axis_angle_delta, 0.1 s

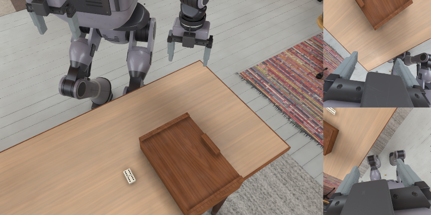R 398 62 934, 0 0 -100, 0 -100 0, 94. L 340 429 852, 0 0 -100, 0 -100 0, 94. Camera 948 487 1407, -59 -14 -80, -22 97 0

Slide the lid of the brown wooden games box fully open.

left gripper: 5.4
